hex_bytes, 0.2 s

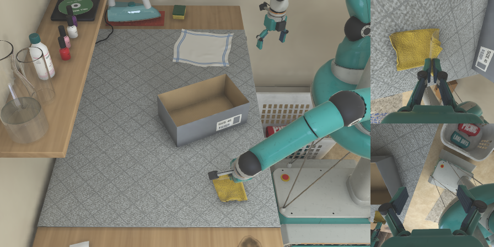R 348 923 1284, 0 100 0, 90 0 43, 96. L 169 1079 757, -9 89 45, -18 -45 87, 4. Camera 1151, 0 74 68, 100 -1 0

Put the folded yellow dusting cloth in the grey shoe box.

80080080080080080000481369D86366D803805FFF
